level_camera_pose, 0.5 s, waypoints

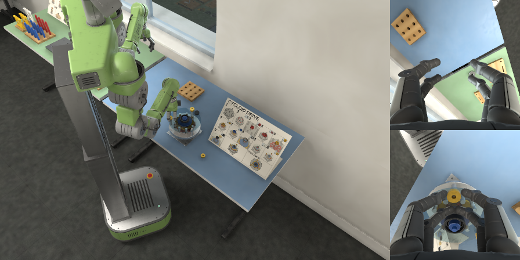R -87 1320 1154, 1 100 0, -1 0 100, 25, tips 16 -21 147, 18 20 146, -18 7 142, -18 -8 142. L -271 1112 1521, 1 100 0, -96 1 -28, 56, tips 19 36 146, 18 -36 146, -18 -36 146, -18 36 146. Base. Camera 1462, 3 78 63, 100 -4 0
R478830538501600500499500600025t500500500i500500500m500500500r500500500 L432778630501600500404501472056t500500500i500500500m500500500r500500500 B500500500

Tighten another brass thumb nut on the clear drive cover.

R478830540500600500465500594034t501496499i500504500m500516504r500485504 L433778630501600500404501472056
